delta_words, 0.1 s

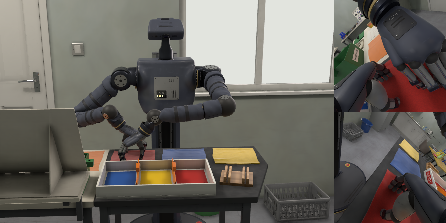R -165 643 1783, 1 100 0, 100 -1 4, 56, tips 15 11 124, 21 82 126, 4 82 125, -12 83 122, -27 85 109. L -163 642 1669, 0 100 0, 100 0 4, 55, tips 15 -12 124, 21 -82 125, 4 -82 125, -12 -82 121, -28 -85 109. Base. Camera 661, 0 25 97, 100 1 0

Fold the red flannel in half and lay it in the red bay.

R down 2 tipaway 0 open 1t500500500i500500500m500501500r500501500l500501500 L right 1 down 3 close 1t500500500i500500500m500501500r500500500l500500500 B500500500
